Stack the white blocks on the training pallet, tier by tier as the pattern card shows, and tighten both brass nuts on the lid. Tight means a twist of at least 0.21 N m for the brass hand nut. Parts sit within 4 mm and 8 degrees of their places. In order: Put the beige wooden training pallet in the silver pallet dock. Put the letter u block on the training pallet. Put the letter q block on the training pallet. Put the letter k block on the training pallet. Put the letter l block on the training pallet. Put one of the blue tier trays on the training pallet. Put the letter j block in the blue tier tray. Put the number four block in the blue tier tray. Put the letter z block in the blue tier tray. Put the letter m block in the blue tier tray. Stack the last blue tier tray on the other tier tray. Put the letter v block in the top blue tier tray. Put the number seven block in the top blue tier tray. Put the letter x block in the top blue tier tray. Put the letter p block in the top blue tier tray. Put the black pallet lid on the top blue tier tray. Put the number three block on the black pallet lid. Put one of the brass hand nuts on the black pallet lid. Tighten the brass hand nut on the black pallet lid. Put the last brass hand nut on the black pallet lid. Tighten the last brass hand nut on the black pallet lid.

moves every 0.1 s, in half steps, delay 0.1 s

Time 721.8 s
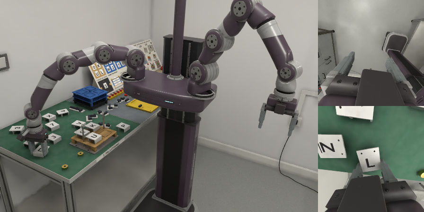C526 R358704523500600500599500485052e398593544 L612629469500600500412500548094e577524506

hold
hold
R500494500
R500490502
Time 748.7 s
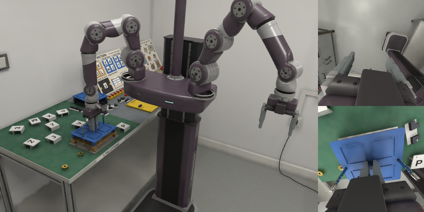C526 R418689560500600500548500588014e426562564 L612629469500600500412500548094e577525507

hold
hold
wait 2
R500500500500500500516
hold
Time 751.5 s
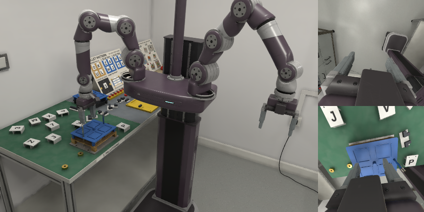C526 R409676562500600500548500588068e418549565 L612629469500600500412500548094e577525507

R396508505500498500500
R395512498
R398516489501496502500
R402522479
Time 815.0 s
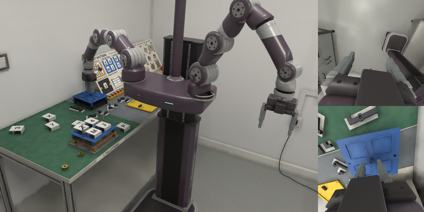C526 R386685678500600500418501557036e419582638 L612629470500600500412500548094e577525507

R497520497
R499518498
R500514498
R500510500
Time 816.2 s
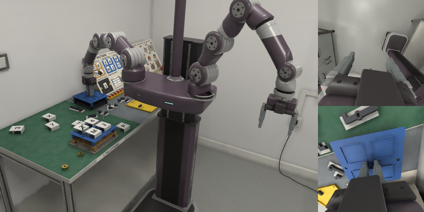C526 R386691678500600500418501557014e419587639 L612629470500600500412500548094e577525507

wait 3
R499496498
R499494498
R499490498
R500484498
R500478498
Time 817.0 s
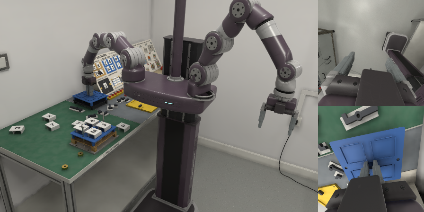C526 R386690678500600500418501557014e419586638 L612629470500600500412500548094e577525507

R500470500
R502458499
R503444497
R503430488
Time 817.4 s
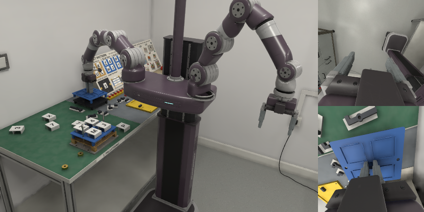C526 R386684679500600500418500557014e419582638 L612629470500600500412500548094e577525507

R502424476
R503434449500502500500
R505452425498506500500
R508468411499514498500
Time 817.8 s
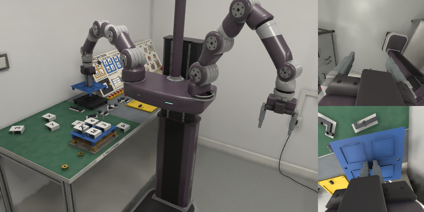C526 R386670673500600500418499558014e421568633 L612629470500600500412500548094e577525507

R511480408499522498500
R509486414498528500500
R507488423498530500500
R505490429498532500500
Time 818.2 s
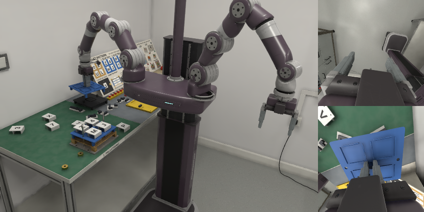C526 R388665653500600500430500571014e421554621 L612629470500600500412500548094e577525507

R506492434498532500500
R506492434498532500500
R506490434498532500500
R506490434498532500500
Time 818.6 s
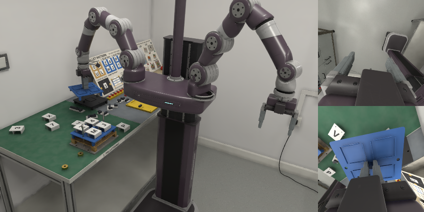C526 R389664639500600500449500586014e422549613 L612629470500600500412500548094e577525507

R504490435500532500500
R504492435500532498500
R504490435498532500500
R506490435498532500500
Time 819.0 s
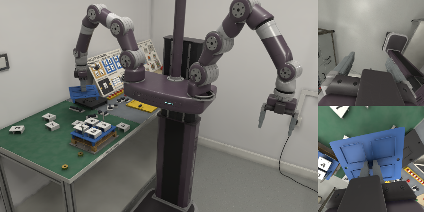C526 R389662627500600501468499595014e422546607 L612629470500600500412500548094e577525507

R506492434498532500500
R508492434498532500500
R510492435498532500500
R514492437498532500500
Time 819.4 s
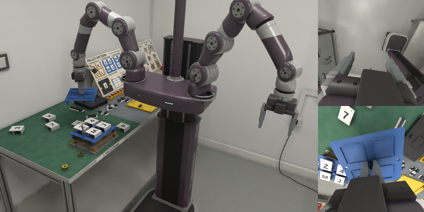C526 R390660613500600500492500600014e422543599 L612629470500600500412500548094e577525507

R516492438500532500500
R516492436500532500500
R518494436498530500500
R522494437498530500500
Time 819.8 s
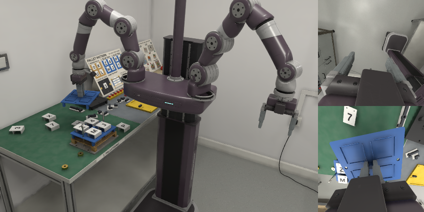C526 R393659600500600501516499599014e424539591 L612629470500600500412500548094e577525507

R526496437498532500500
R532496432498532500500
R539496427498528500500
R548498423498522500500
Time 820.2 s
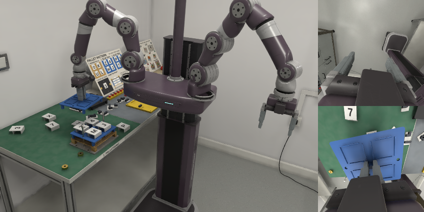C526 R399658586500600500538500592014e427537583 L612629470500600500412500548094e577525507

R554500425498514500500
R554500427498506500500
R552502433
R543512443
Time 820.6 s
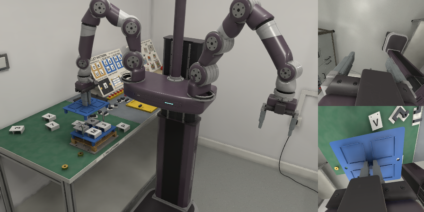C526 R409658569499600501549500587014e432535573 L612629469500600500412500548094e577525507

R532524456
R518532476
R506534491
R502526500
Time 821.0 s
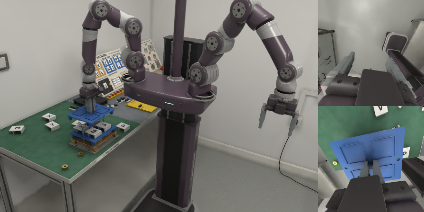C526 R416663560500600500549500587014e432538566 L612629469500600500412500548094e577525507

R500514500
R502506500
hold
hold
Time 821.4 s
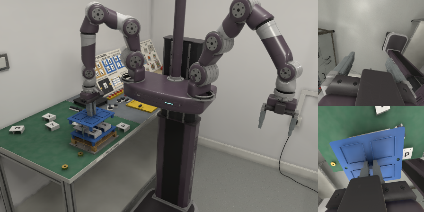C526 R417667560500600500549500587014e429541565 L612629469500600500412500548094e577525507

hold
R498498501
hold
hold
hold
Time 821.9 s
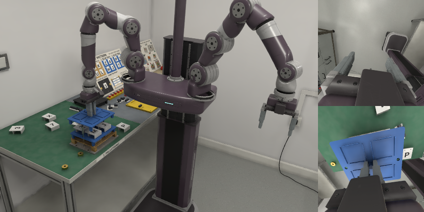C526 R417667560500600500549500587014e429541565 L612629469500600500412500548094e577525507

R501500502
R503502503
R503502503
R503502503
R503504503
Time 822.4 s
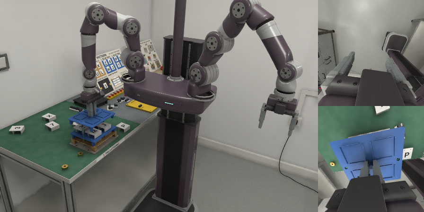C526 R417667560500600500549500587014e429541565 L612629469500600500412500548094e577525507

R503504503
hold
R501500502
hold
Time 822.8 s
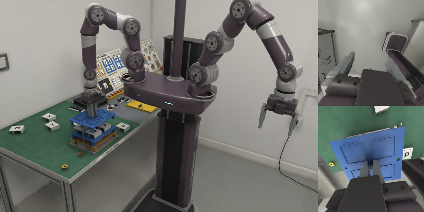C526 R418668560500600500549500587014e429542565 L612629469500600500412500548094e577525507

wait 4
R500498502
hold
R500500502
hold
hold
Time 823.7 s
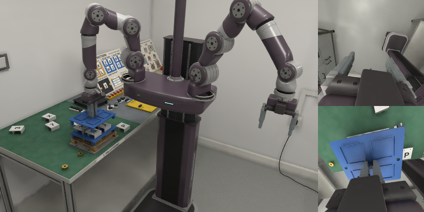C526 R418668560500600500549500587014e429542565 L612629469500600500412500548094e577525507

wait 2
R500500500500498500500
R500502500
R500502500
R500502500
R500504502
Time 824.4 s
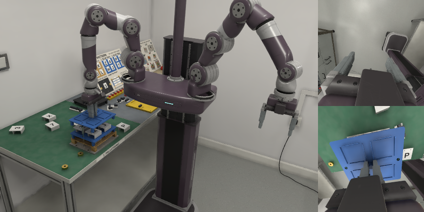C526 R418669560500600500548500588014e428543564 L612629469500600500412500548094e577525507

R500504502
R500502500
R500502500
R500504502
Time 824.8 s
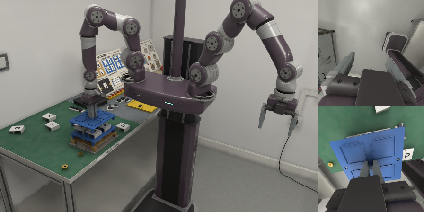C526 R418670560500600500548500588014e428544564 L612629469500600500412500548094e577525507

R500506502
R500506500
R500506500
R500508502
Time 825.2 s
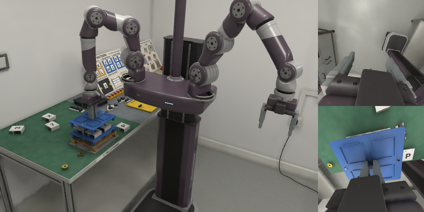C526 R418671560500600500548500588014e427545564 L612629469500600500412500548094e577525507

R500510502
R500510502
R500508500
R500508500
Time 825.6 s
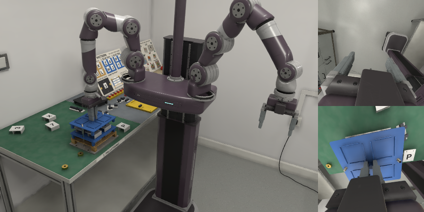C526 R418674560500600500548500588014e427548564 L612629469500600500412500548094e577525507

R500510502
R498510501
R500510502
R500510502
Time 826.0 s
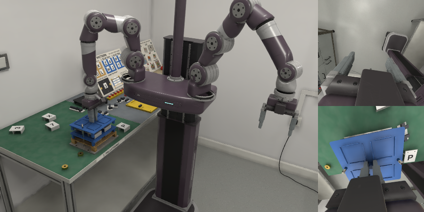C526 R418676560500600500548500588014e427550564 L612629469500600500412500548094e577525507

R500510502
R500510500
R500510500
R500510500
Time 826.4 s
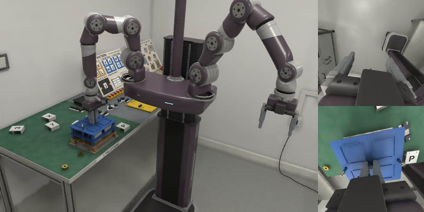C526 R418679560500600500548500588014e427552564 L612629469500600500412500548094e577525507

R500508502
R500506502
hold
R500502500
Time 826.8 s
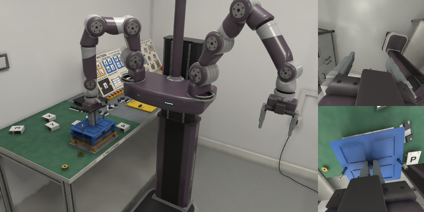C526 R418681560500600500548500588014e427555564 L612629469500600500412500548094e577525507

R500504500
R500504502
R500498502
hold
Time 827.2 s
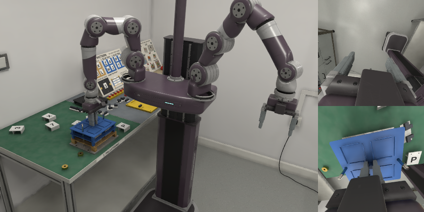C526 R418681560500600500548500588014e427555564 L612629469500600500412500548094e577525507

hold
hold
hold
hold
R500500500500500500516
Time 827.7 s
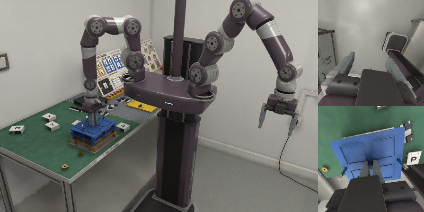C526 R418681560500600500548500588014e427555564 L612629469500600500412500548094e577525507

hold
hold
hold
R500498502
R500494502
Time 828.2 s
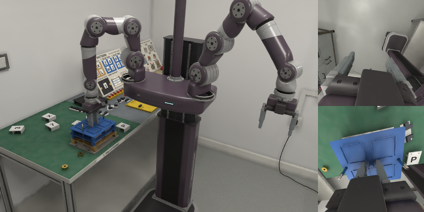C526 R418681560500600500548500588030e427555564 L612629469500600500412500548094e577525507

R500486502
R500476502
R500466502
R500462500
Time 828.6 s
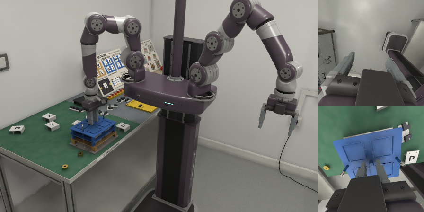C526 R418677560500600500548500588030e427552564 L612629469500600500412500548094e577525507

R500464500
R500472502
R500482502
hold
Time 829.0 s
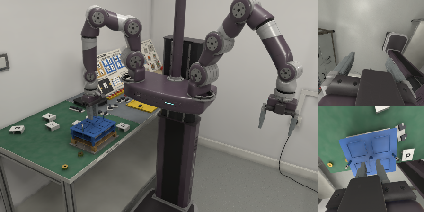C526 R418670560500600500548500588030e429545565 L612629469500600500412500548094e577525507

hold
R500500502500500500538
R494500507
R486500515
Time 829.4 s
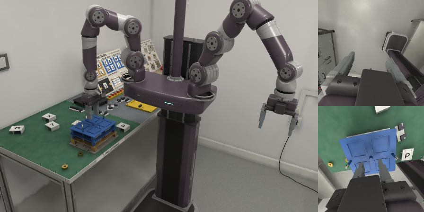C526 R418670561500600500548500588057e429544565 L612629469500600500412500548094e577525507

R474500529
R463500542
R448500557500498500500
R439504569500494500500
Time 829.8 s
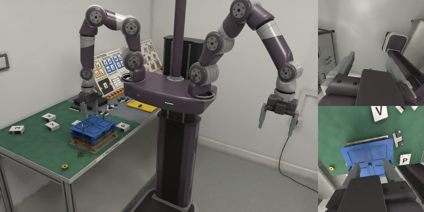C526 R412670567500600499548501588068e427544570 L612629469500600500412500548094e577525507

R433510578502492500500
R434518580502490500500
R441532580502490500500
R448548574502490500500
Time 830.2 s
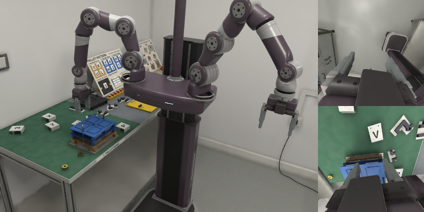C526 R398673583500600499542501591068e420548581 L612629469500600500412500548094e577525507

R461566558502490500500
R473576541503492503500
R486576523503496503500
R496566509
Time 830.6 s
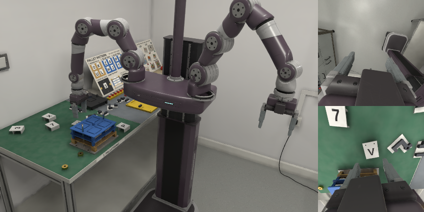C526 R391689595501600500536500593068e409565591 L612629470500600500412500548094e577525507

R500554502
R500542500
R500536500
R500530500
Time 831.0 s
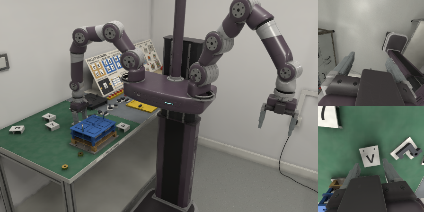C526 R391699595500600500536500593068e406572592 L612629470500600500412500548094e577525507

R502524500
R502520500
R500514500
R500506500
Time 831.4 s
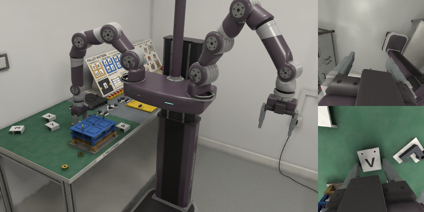C526 R391704595500600500536500593068e404578592 L612629470500600500412500548094e577525507

hold
R500500500
R500500500500500500460
R500500500500500500460
R500498500500500500460
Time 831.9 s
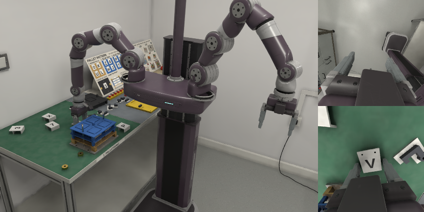C526 R391705595500600500536500593054e404579592 L612629470500600500412500548094e577525507

R500498500500500500490
R502500500500500500490
R502500500500500500490
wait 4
R500496500
R500494500
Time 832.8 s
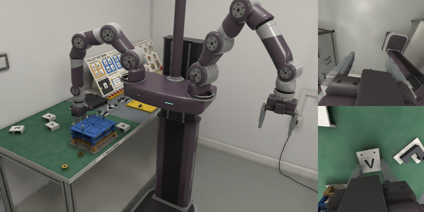C526 R391705595500600500536500593052e404579592 L612629470500600500412500548094e577525507

R500490500
R500484500
R500478500
R502470500
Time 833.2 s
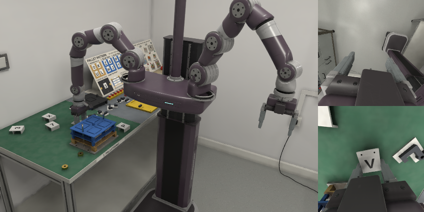C526 R391703595500600500536500593052e404577592 L612629470500600500412500548094e577525507

R500458500
R500444500
R500430500500502500500
R502418499498506500500
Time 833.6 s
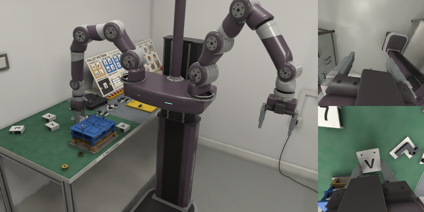C526 R391694595500600500536500593052e407569592 L612629470500600500412500548094e577525507

R513414491499508498500
R523416483500510498500
R537430468500510498500
R553448454499510498500
